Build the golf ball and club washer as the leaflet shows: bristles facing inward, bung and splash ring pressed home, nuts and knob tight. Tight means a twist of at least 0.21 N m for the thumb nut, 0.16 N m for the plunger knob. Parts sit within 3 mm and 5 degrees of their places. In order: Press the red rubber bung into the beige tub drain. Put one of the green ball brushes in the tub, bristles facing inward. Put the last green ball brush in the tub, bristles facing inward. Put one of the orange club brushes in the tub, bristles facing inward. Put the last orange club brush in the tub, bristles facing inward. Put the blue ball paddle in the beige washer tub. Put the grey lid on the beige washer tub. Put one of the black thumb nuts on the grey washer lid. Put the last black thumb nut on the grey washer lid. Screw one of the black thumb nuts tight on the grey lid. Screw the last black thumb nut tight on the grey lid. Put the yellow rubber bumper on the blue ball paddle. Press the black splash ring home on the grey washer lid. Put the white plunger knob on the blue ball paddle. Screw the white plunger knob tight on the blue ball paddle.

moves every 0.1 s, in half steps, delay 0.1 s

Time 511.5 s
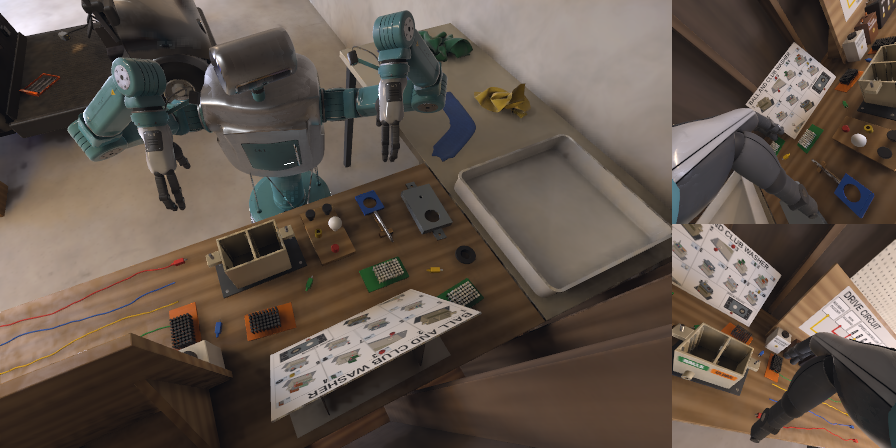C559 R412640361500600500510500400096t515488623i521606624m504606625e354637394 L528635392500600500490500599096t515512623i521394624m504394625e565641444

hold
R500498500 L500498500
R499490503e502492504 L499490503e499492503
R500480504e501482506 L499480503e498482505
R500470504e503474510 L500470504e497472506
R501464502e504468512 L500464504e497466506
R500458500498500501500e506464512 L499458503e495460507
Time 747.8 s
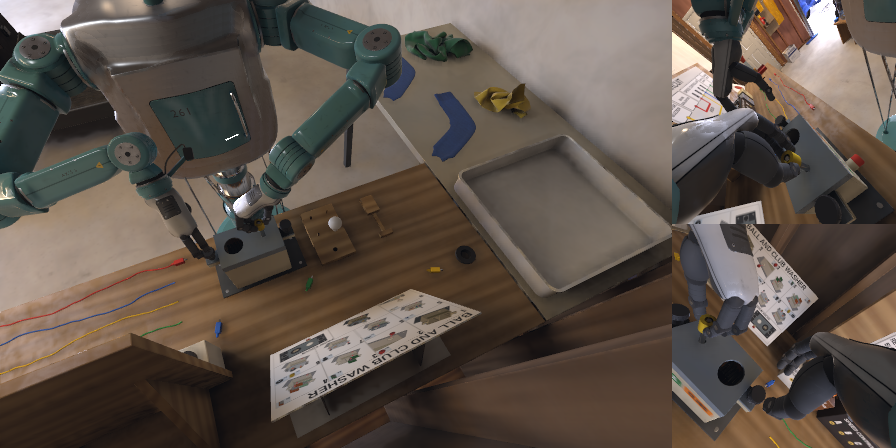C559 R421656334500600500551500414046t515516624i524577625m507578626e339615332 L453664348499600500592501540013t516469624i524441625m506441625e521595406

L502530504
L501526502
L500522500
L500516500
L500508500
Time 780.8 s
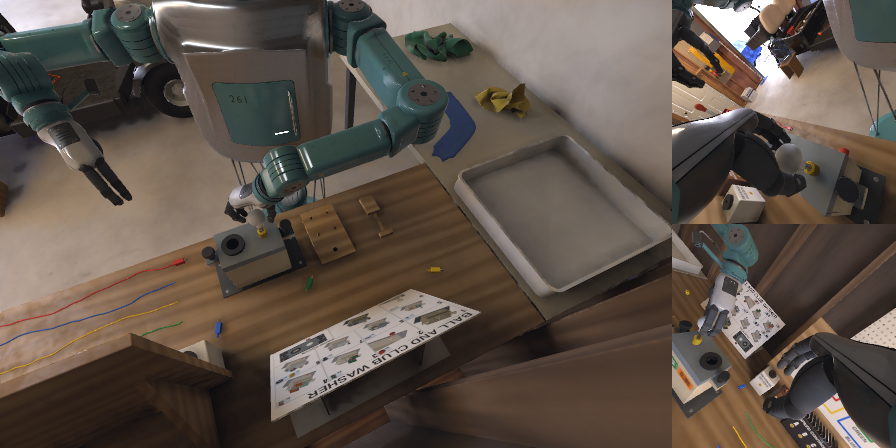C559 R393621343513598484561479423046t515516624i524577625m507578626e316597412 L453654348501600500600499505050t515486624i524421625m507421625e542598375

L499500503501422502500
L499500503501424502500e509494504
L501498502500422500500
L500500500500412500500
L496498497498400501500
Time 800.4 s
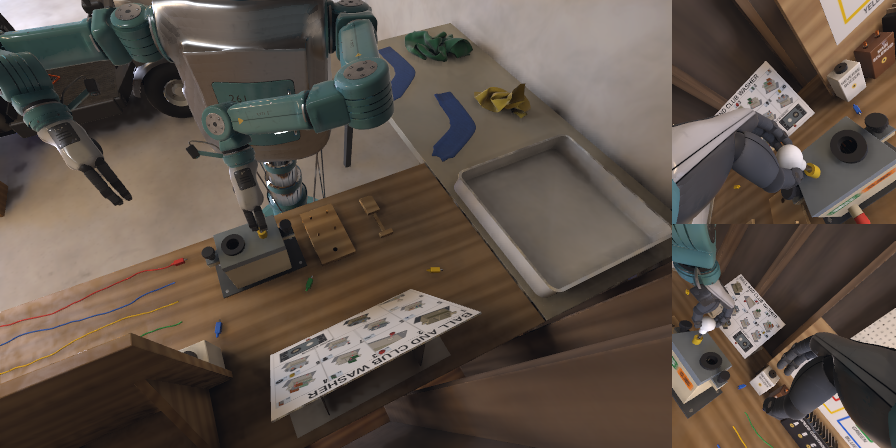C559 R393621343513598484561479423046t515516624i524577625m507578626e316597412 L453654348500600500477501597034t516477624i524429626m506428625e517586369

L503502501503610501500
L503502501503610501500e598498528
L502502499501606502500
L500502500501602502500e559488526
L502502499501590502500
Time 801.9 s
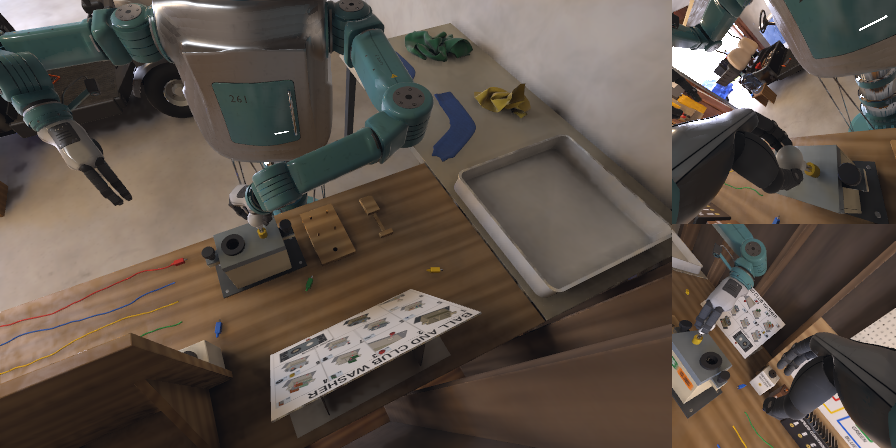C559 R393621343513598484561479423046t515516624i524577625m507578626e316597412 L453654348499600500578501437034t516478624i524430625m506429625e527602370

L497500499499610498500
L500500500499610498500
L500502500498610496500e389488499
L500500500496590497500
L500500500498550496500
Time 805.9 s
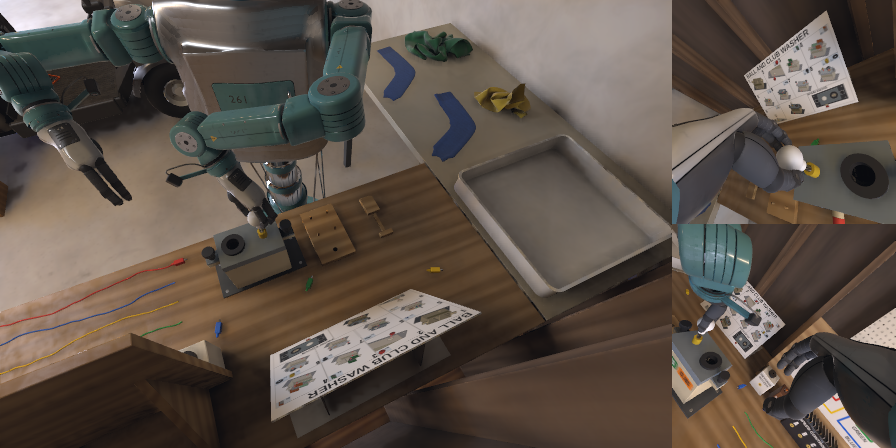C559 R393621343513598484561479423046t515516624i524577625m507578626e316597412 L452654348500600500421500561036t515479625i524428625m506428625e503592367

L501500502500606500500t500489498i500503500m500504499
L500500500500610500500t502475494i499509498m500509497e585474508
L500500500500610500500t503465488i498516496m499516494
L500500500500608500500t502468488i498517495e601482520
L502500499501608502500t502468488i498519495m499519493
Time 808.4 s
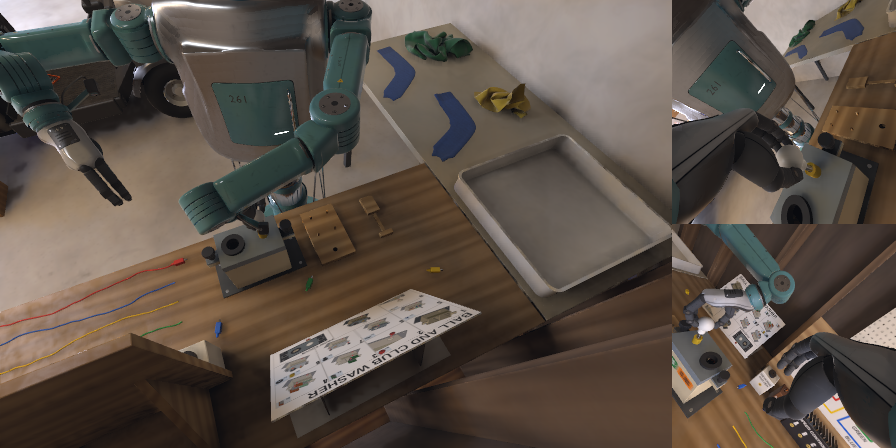C559 R393621343513598484561479423046t515516624i524577625m507578626e316597412 L453654348499600501489501401032t516477624i524430625m506430625e499601368

hold
hold
L500500500t500480495i499509498m500509497
L500500500497494499500t500498500i500501500m500501500
L500500500497458499500t500501500i500499500m500499500e537498497
L500502500499416498500t500501500i500498500m500499500
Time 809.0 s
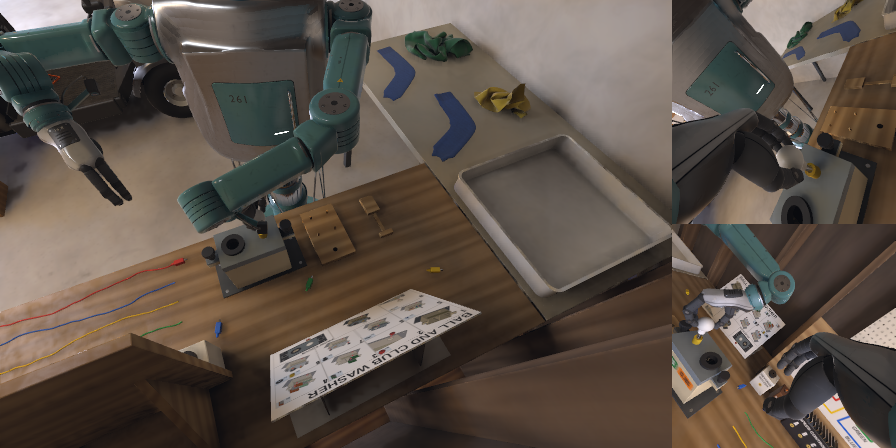C559 R393621343513598484561479423046t515516624i524577625m507578626e316597412 L452654348500600500500500400035t516479625i524429625m506429625e502601367

L502502499499394498500t500501500i500498500m500498500
L502500499500390500500t501501500i500498500m500497500e613504509
L500498500500390500500t501507499i500493500m500492500
L500500500500390500500t500507500e610488526
L502500499499390503500t499505500m501496500
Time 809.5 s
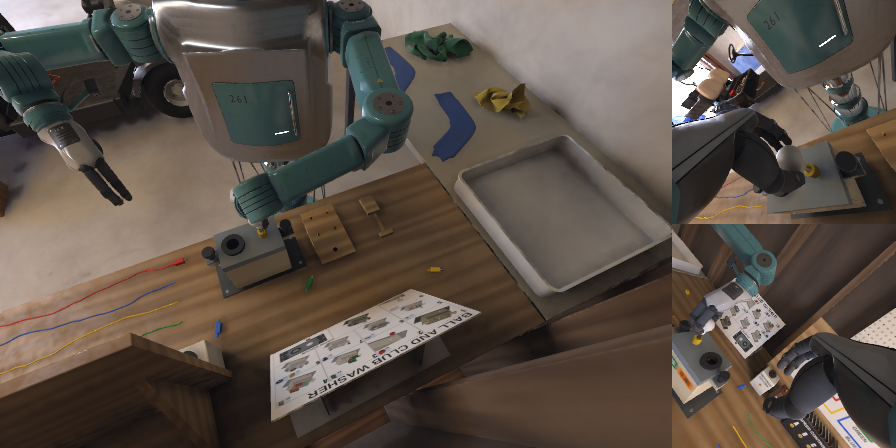C559 R393621343513598484561479423046t515516624i524577625m507578626e316597412 L452655348501600500582499443048t516485624i524422626m506422625e529601370

L502498499499392503500t499501500e580464528
L500498500499404503500e559442526
L500498500498418501500
L500500500500426500500t500496500i499503500m500503500
L501500502501430502500t500495500i499505500m500505500
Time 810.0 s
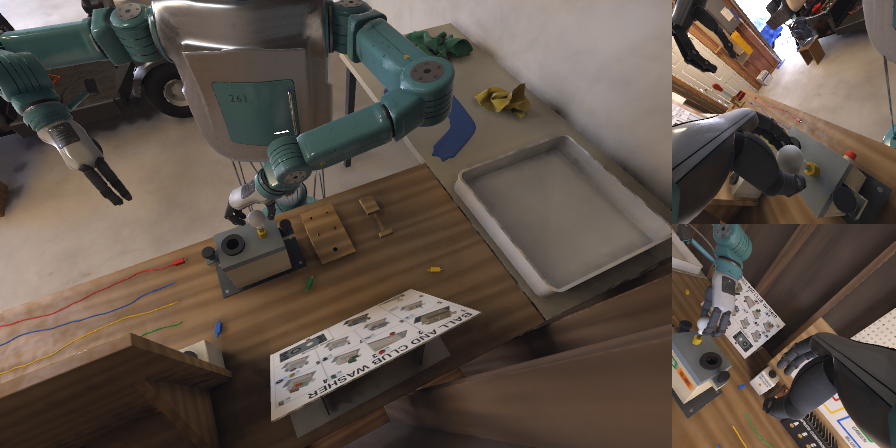C559 R393621343513598484561479423046t515516624i524577625m507578626e316596412 L453655348501600500597499523049t515485624i524421625m507421625e541588375

L501500502501430502500t500495500i500505500m500505500e505490504
Re501506497 L498500501500432500500t500495500i500505500m500505500e508538498
L499498498498454501500t500496500i500505500m500505500
L500498496498484501500t500496500i500505500m500505500e509528500
L501496497500520500500t500501500i500505500m500500499
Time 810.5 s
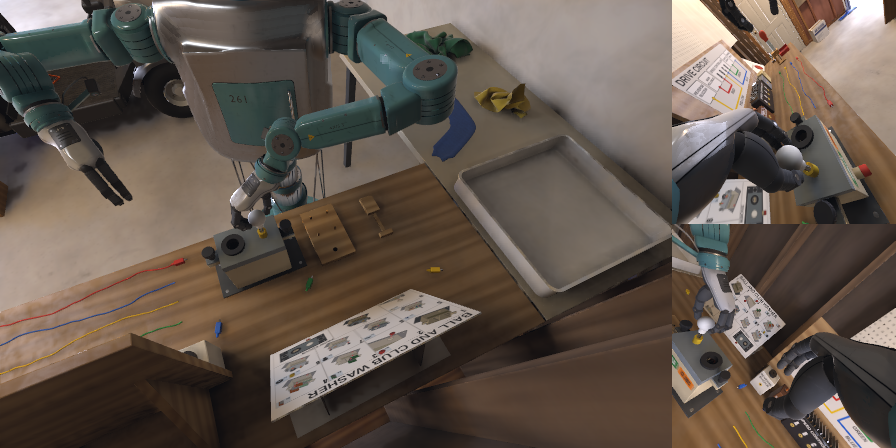C559 R393621343513598484561479423046t515516624i524577625m507578626e316597412 L453654348500600500578500562036t515480625i524429626m507428626e542591376

L501500502500548500500t500495499i500502499m500502499
L502500499500562500500t501481496i499507498m500508497
L499500498501564502500t502469490i498514496m499515495
L499498498501564502500t503466488i498517495m499517494
L500498500500566500500t502466488i498519495m499517494
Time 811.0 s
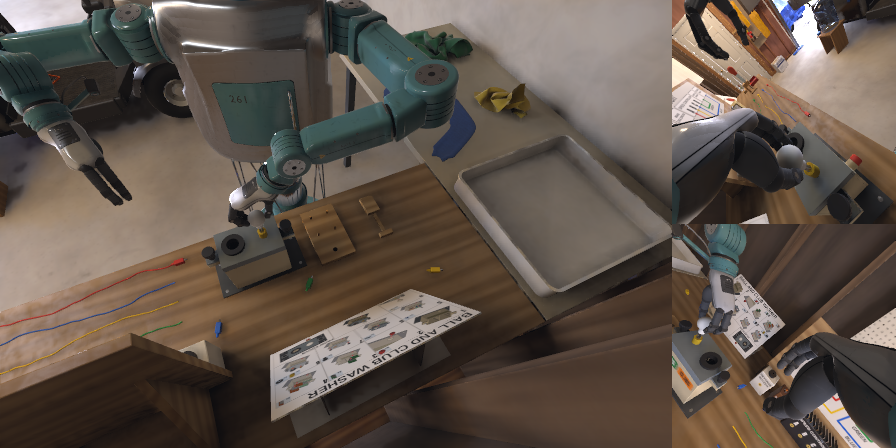C559 R393621343513598484561479423046t515516624i524577625m507578626e316597412 L453654348500600501599500517032t516477624i524430625m506430625e543594376

L498500501500566500500t502467488
L498500501500566500500m500517494
L500500500498566501500
L500500500498566501500
L500500500500566500500e445508481
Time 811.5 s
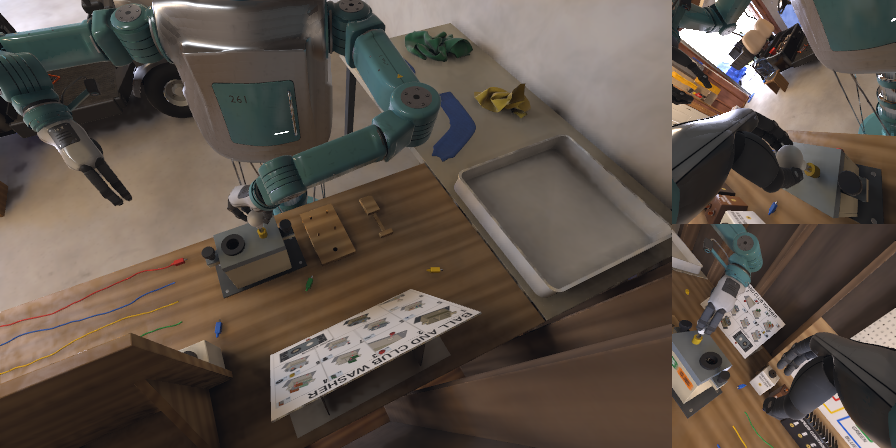C559 R393621343513598484561479423046t515516624i524577625m507578626e316597412 L453654348500600500591500458032t516477624i525430625m506430625e534603372

L498498501500566500500
L498500501499564498500
L500500500499564498500
L500500500500566500500e434494489
L500500500500566500500
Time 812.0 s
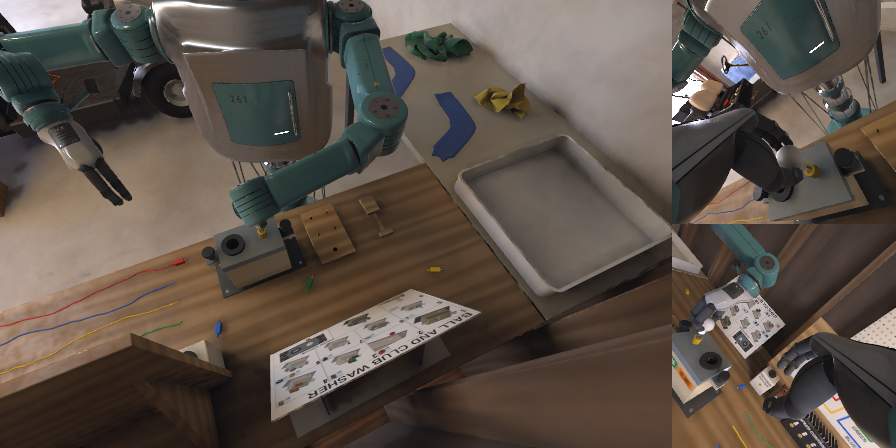C559 R393621343513598484561479423046t515516624i524577625m507578626e316597412 L453654348499600501552501415032t516477624i525430625m506430625e517603368

L500500500499564498500e432484495
L500500500497564499500
L500500500497566499500
L500500500499564498500
L500498500499544498500t498466487
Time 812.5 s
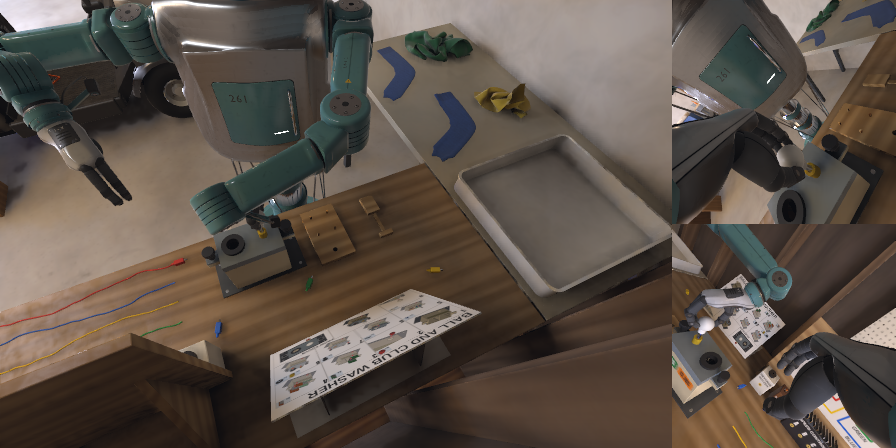C559 R393621343513598484561479423046t515516624i524577625m507578626e316597412 L453654348500600501497501400031t520477624i524430626m506431625e501601368

L500498500499520498500
Lt495467487i497519494m500515494
hold
Lt494467487
hold
Lt493467488
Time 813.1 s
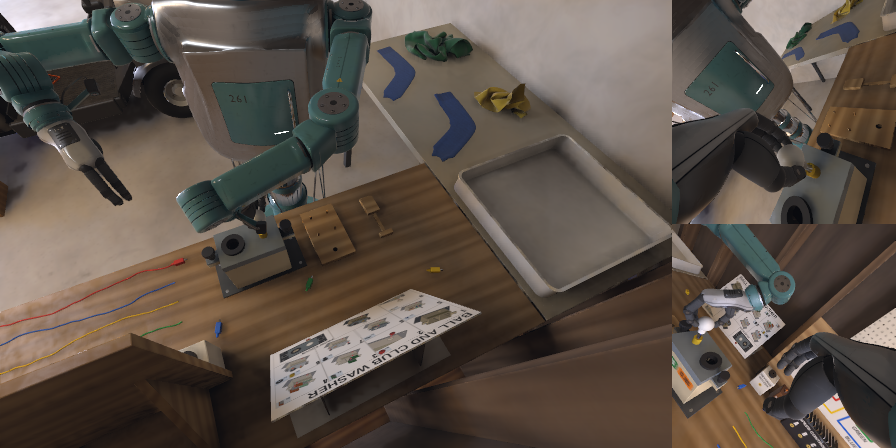C559 R393621343513598484561479423046t515516624i524577625m507578626e316597412 L453654348500600500489500401031t520477624i523430626m506431625e499601368

hold
L502498499
hold
Lt493467487
hold
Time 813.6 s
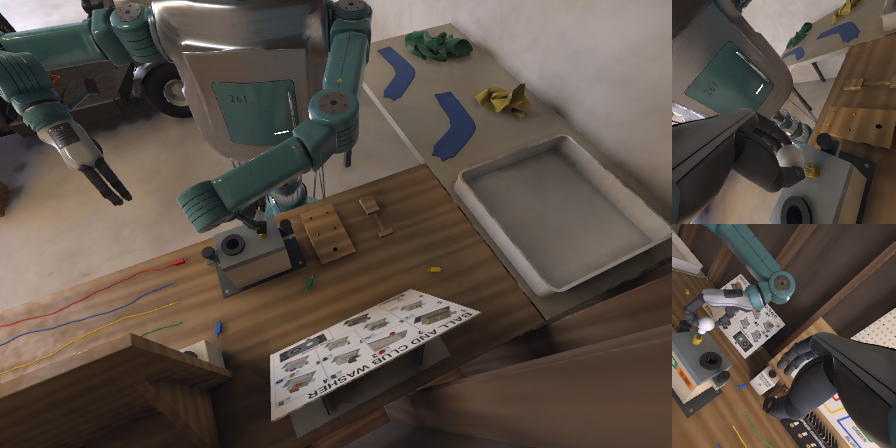C559 R393621343513598484561479423046t515516624i524577625m507578626e316597412 L453654348500600500489500401032t518477624i523430626m506431625e499601368

hold
L499496498t496479494i499511497m500510497
Lt500496500i500502500m500502500
L500494500t501501500i500499500m500499500
Lt501501500i500499500
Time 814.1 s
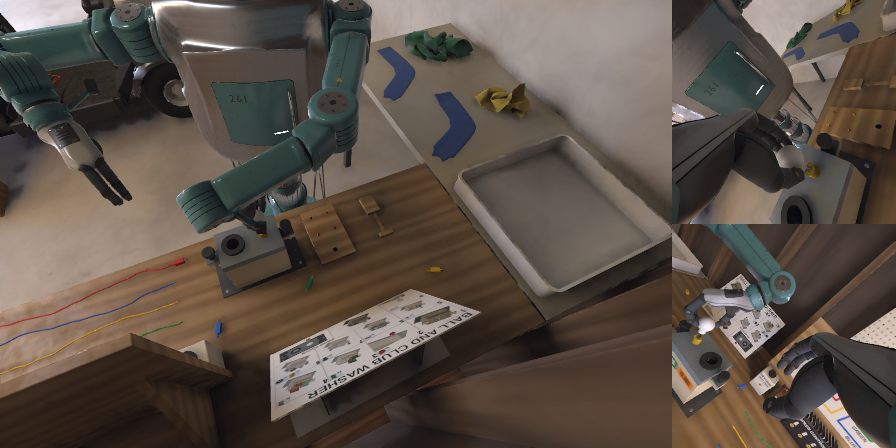C559 R393621343513598484561479423046t515516624i524577625m507578626e316597412 L453654348500600500489500401035t518479625i524429626m506430626e499601368

L500496500t500501500i500498500m500498500
L500492500t499501500i500498500m500498500
L499468503t498506500i500493500m500493500
L506448511t498510500i500490500m501489500e517464498
L527452535t498508500e560450498
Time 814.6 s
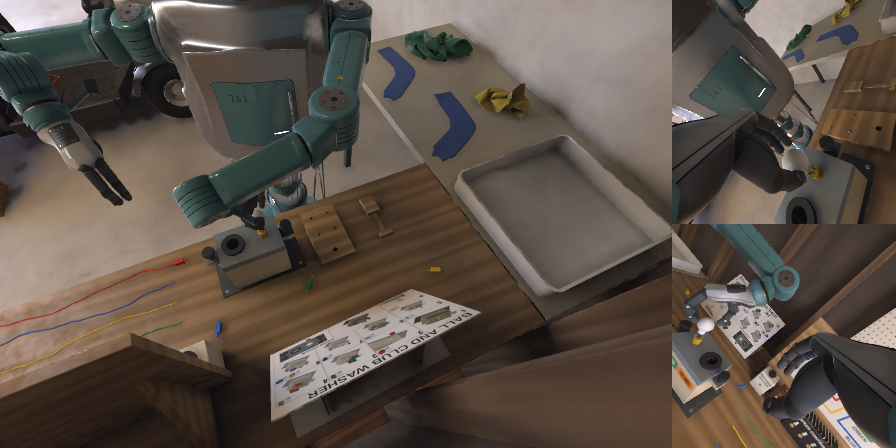C559 R393621343513598484561479423046t515516624i524577625m507578626e316597412 L453648349500600500488500401049t517485625i524421626m506422626e500597367

L554472560e594462498
L568488575t499501500m500499500e612480507
L569496577
L557500567t499500500
L546502553
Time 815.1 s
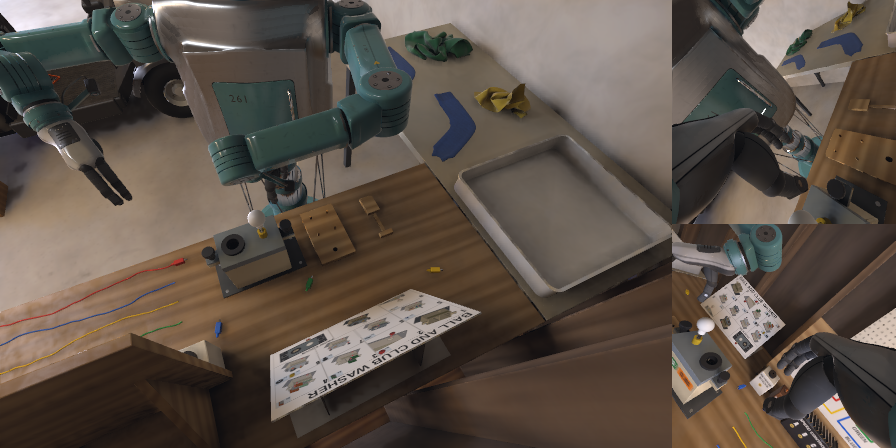C559 R393621343513598484561479423046t515516624i524577625m507578626e316597412 L468644366500600499488499401057t516489625i524417626m506417626e525591369

L526502529
hold
hold
hold
hold
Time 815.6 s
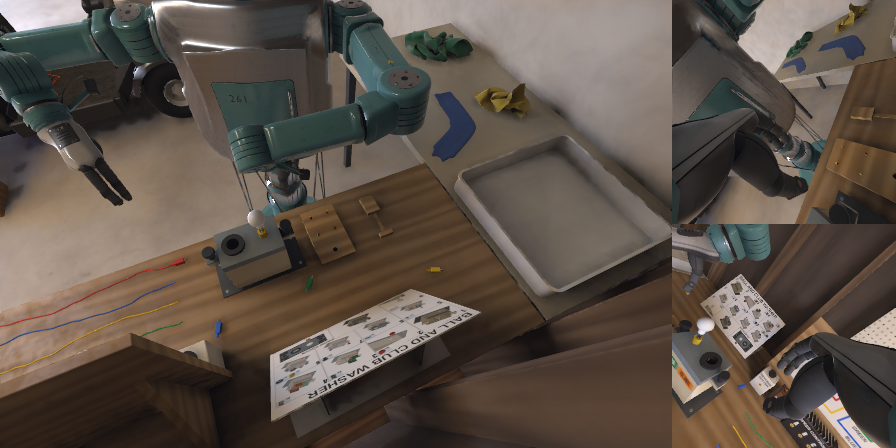C559 R393621343513598484561479423046t515516624i524577625m507578626e316597412 L472644369500600500488500401057t515489625i524417626m506417626e529592370

hold
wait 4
L500502500
hold
hold
hold
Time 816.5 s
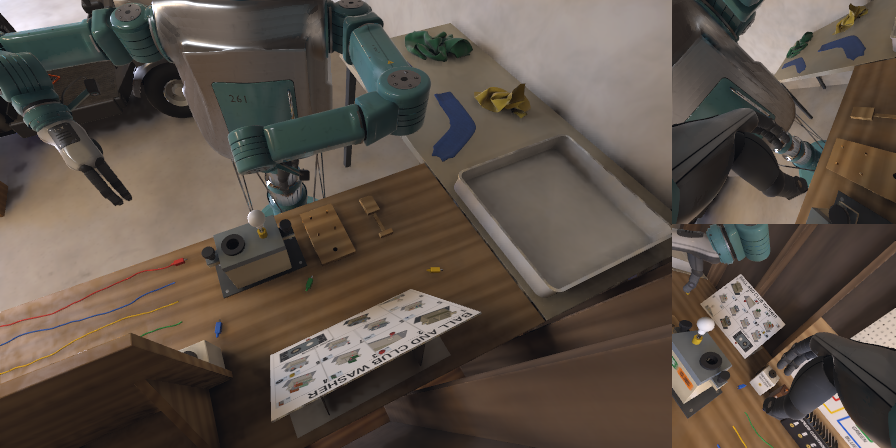C559 R393621343513598484561479423046t515516624i524577625m507578626e316597412 L472644369500600500488500401057t515489625i524417626m506417626e529592370

hold
hold
hold
hold
hold
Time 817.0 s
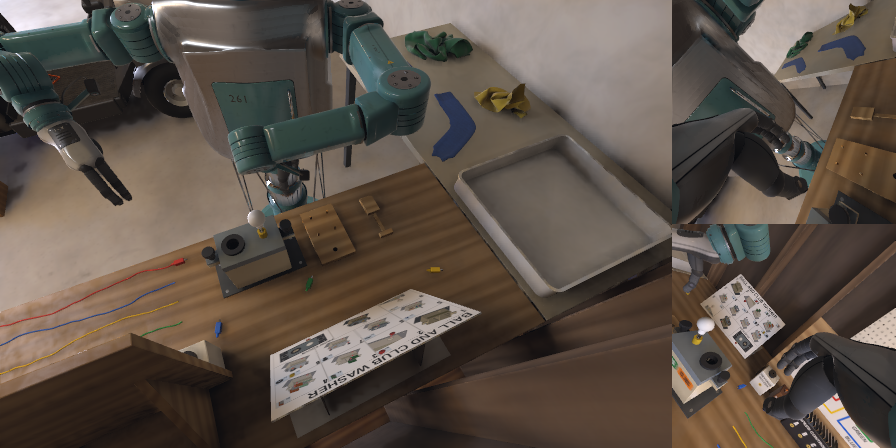C559 R393621343513598484561479423046t515516624i524577625m507578626e316597412 L472644369500600500488500401057t515489625i524417626m506417626e529592370

hold
hold
hold
hold
hold
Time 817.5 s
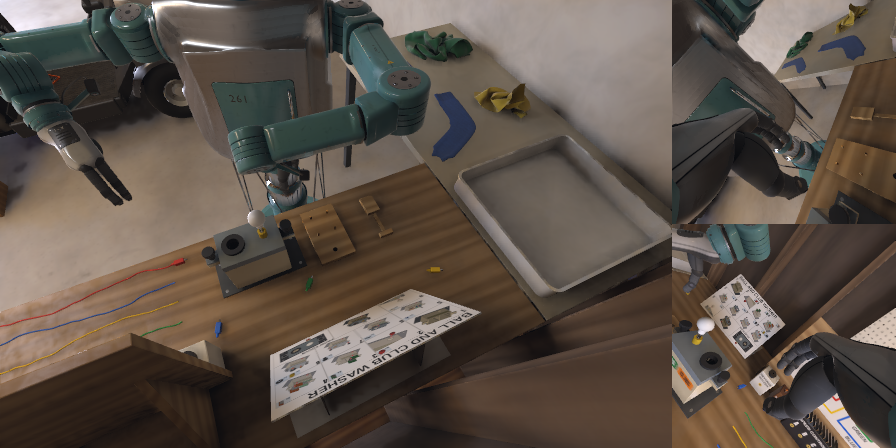C559 R393621343513598484561479423046t515516624i524577625m507578626e316597412 L472644369500600500488500401057t515489625i524417626m506417626e529592370

done
